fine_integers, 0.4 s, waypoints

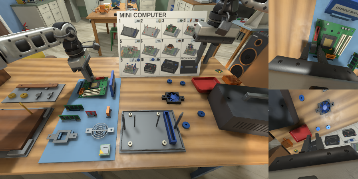R 480 -300 147, 0 0 -100, 27 96 0, 17. L 574 162 26, -1 -16 -99, -100 7 0, 26. Base. Head -6 45. Camera 121 -8 371, 71 -7 -70, -10 -100 0
48003,-30000,14732,-4258,-31125,-33,1677,57400,16214,2551,20620,-22021,1701,2608,0,0,0,-980,7784

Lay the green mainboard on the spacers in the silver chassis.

47977,-30008,14755,-4259,-31126,-33,1677,57391,16204,2574,20619,-22023,1705,8,-1,-1,0,-982,7784
